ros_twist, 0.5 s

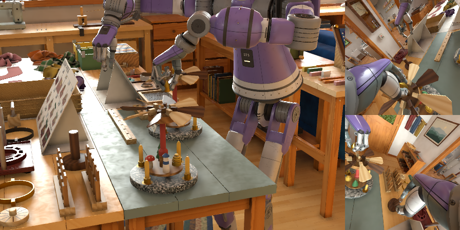R 517 -255 327, 0 0 -100, 94 33 0, 12, tips 15 28 124, 15 66 126, 6 44 74, -10 41 66. L 521 24 304, -1 -1 -100, -48 88 0, 10, tips 15 -34 124, 24 -59 125, 6 -59 125, -10 -42 56. Base. Camera 1581 1000 701, -70 -63 -32, -67 75 -2

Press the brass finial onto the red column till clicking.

right_twist: {linear: {x: 0.000, y: 0.000, z: 0.000}, angular: {x: 0.00, y: 0.00, z: 0.00}}
right_gripper: {position: 0.012}
right_thumb: {thumb_x: 0.000, thumb_y: 0.000, thumb_z: 0.000}
right_index: {index_x: 0.000, index_y: 0.000, index_z: 0.000}
right_middle: {middle_x: 0.000, middle_y: 0.000, middle_z: 0.000}
right_ring: {ring_x: 0.000, ring_y: 0.000, ring_z: 0.000}
left_twist: {linear: {x: 0.040, y: 0.002, z: -0.052}, angular: {x: 0.00, y: 0.00, z: 0.03}}
left_gripper: {position: 0.000}
left_thumb: {thumb_x: 0.000, thumb_y: 0.000, thumb_z: 0.000}
left_index: {index_x: 0.000, index_y: 0.000, index_z: 0.000}
left_middle: {middle_x: 0.000, middle_y: 0.000, middle_z: 0.000}
left_ring: {ring_x: 0.000, ring_y: 0.000, ring_z: 0.000}
cmd_vel: {linear: {x: 0.000, y: 0.000}, angular: {z: 0.000}}
